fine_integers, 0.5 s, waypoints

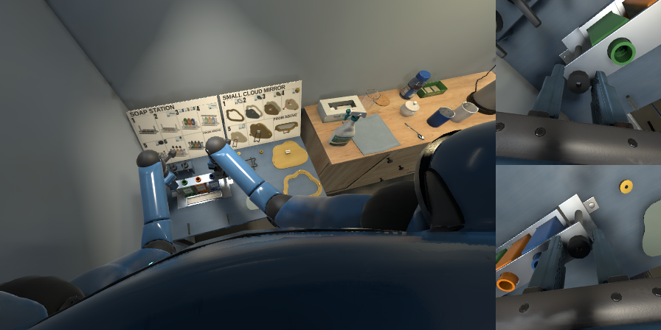R 484 3 125, 0 0 -100, -37 -93 0, 35. L 485 235 126, 0 0 -100, -73 -68 0, 34. Base. Camera 91 -15 951, 44 -11 -89, -24 -97 0
48372,321,12514,30850,-5910,-66,3453,48466,23465,12557,-28758,12580,12,3402,0,0,0

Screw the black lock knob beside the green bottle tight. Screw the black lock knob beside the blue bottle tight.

48411,352,12537,31387,-1222,-81,1553,48448,23489,12526,-30317,8177,40,1502,-1,1,-2
